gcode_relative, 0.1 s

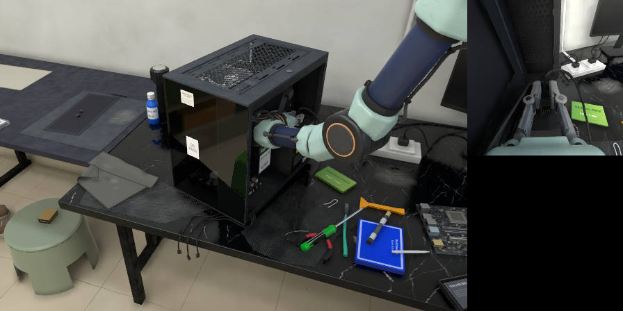R 260 442 207, 94 20 -27, 20 -98 -5, 15. Base. Camera -587 -169 789, 57 59 -58, 73 -69 1

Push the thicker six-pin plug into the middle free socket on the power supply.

G91 G1 X-0.1 Y0.0 Z-1.1 A0.0 B0.5 C-0.1 S8.8
